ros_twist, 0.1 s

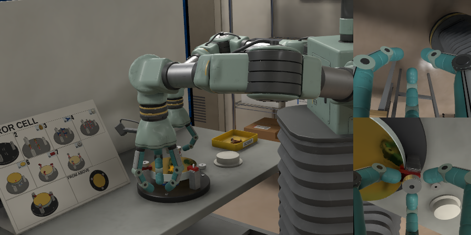R 490 -275 91, -1 0 -100, -54 -84 0, 34, tips 0 -25 133, 22 12 132, -21 12 132. L 534 263 210, 0 0 -100, 0 -100 0, 29, tips 0 23 146, 20 -11 147, -19 -11 147. Base. Camera 491 1294 647, 0 -96 -27, -100 2 -6

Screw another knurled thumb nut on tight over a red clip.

right_twist: {linear: {x: 0.000, y: 0.000, z: 0.000}, angular: {x: 0.00, y: 0.01, z: 2.08}}
right_gripper: {position: 0.034}
right_thumb: {thumb_x: 0.000, thumb_y: 0.000, thumb_z: 0.000}
right_index: {index_x: 0.000, index_y: 0.000, index_z: 0.000}
right_middle: {middle_x: 0.000, middle_y: 0.000, middle_z: 0.000}
left_twist: {linear: {x: 0.000, y: 0.000, z: 0.000}, angular: {x: 0.00, y: 0.00, z: 0.00}}
left_gripper: {position: 0.030}
left_thumb: {thumb_x: 0.000, thumb_y: 0.000, thumb_z: 0.000}
left_index: {index_x: 0.000, index_y: 0.000, index_z: 0.000}
left_middle: {middle_x: 0.000, middle_y: 0.000, middle_z: 0.000}
cmd_vel: {linear: {x: 0.000, y: 0.000}, angular: {z: 0.00}}
